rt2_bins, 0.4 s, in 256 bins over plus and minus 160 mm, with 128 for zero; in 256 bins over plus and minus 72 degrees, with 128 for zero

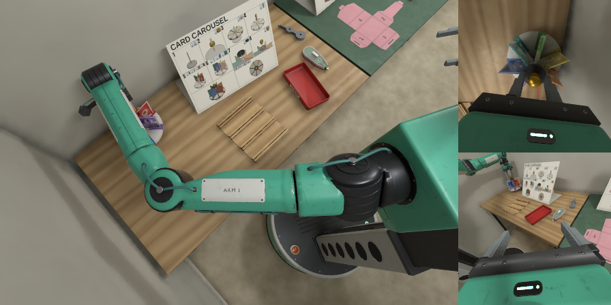R 400 -342 1037, 35 87 -35, 92 -39 -5, 110. L 563 723 926, 0 0 -100, 96 26 0, 42. Base. Camera 45 525 1767, 31 -10 -95, -32 -95 0

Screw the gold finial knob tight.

0 128 128 128 128 128 128 0 107 110 158 135 121 128 152 128 128 128
